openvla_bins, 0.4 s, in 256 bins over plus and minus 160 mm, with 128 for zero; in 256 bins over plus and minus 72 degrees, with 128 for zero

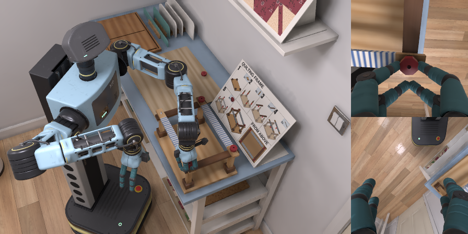R -141 189 1308, -2 64 77, 36 -71 60, 112, tips 19 -66 131, 19 66 131, -19 66 131, -19 -66 131. L 40 192 1480, -1 65 76, 46 68 -57, 24, tips 19 19 131, 19 -21 131, -19 -6 127, -19 6 127. Base. Camera 2259, 1 -65 -76

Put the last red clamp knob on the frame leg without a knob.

128 128 128 128 128 128 255 128 128 128 128 128 128 128 128 128 128 128 128 128 128 128 128 130 130 19 128 131 129 128 124 130 128 126 129 128 130 129 128 128 128
